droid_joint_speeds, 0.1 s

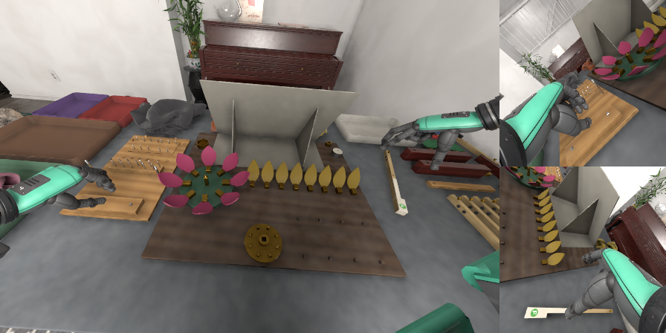R joints 86 114 -71 96 124 -69 -50, 369 -557 158, 0 0 -100, 87 49 0, 96, tips 15 -13 123, 24 105 124, 6 106 125, -10 40 66, -21 39 60. L joints 56 90 -59 128 79 -16 1, 495 218 81, 34 -26 -91, -71 56 -42, 15, tips 15 -31 125, 21 -62 126, 4 -62 126, -12 -62 122, -28 -65 109. Torso joints 182. Base. Camera 172 -27 429, 67 -25 -70, -29 -95 6

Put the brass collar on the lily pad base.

[0.00, 0.01, -0.01, 0.00, 0.01, 0.00, -0.02, 0.00, 0.000, 0.000, 0.000, 0.000, 0.000, 0.000, 0.000, 0.000, 0.000, 0.000, 0.000, 0.000, 0.000, 0.000, 0.000, -0.01, 0.12, 0.00, 0.00, 0.39, 0.06, -0.37, 0.84, 0.000, 0.000, 0.000, 0.000, 0.000, 0.000, 0.000, 0.000, 0.000, 0.000, 0.000, 0.000, 0.000, 0.000, 0.000, 0.000, 0.013, -0.044, 0.00]
